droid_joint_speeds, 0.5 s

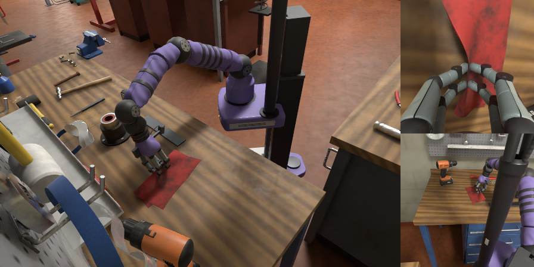R joints -32 53 41 60 -18 74 -80, 409 518 909, -21 15 -97, -78 57 25, 0, tips 18 -3 146, 18 12 146, -18 7 146, -18 -7 146. Torso joints 448. Camera 187 1103 1618, 7 -73 -68, -99 0 -11

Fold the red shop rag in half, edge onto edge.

[0.25, 0.10, 0.21, 0.09, 0.14, -0.08, -0.14, 1.00, 0.000, 0.000, 0.000, 0.000, 0.000, 0.000, 0.000, 0.000, 0.000, 0.000, 0.000, 0.000, 0.000]
